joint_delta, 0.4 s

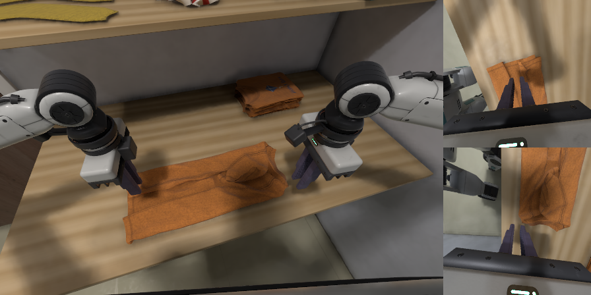R joints 80 55 -82 125 85 -93 -28, 363 -210 877, 0 0 -100, 99 14 0, 16. L joints 69 50 -71 123 80 -100 -12, 371 196 872, 0 0 -100, 99 13 0, 16. Torso joints 331. Base. Head -3 52. Camera 146 -4 1293, 62 -3 -78, -5 -100 0

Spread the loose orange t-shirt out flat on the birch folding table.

R500501500500500500499500 L500499500500499500501500 B500500419
